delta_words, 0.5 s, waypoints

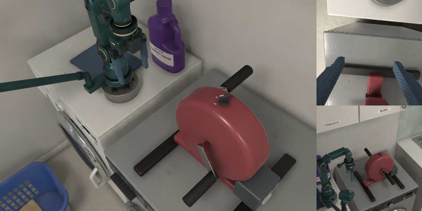R -118 554 588, 0 100 0, 74 0 67, 80. Camera 805, -6 77 63, 100 8 0

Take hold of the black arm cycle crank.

R right 23 up 8 near 4 tipnear 4 cw 9 tipright 1
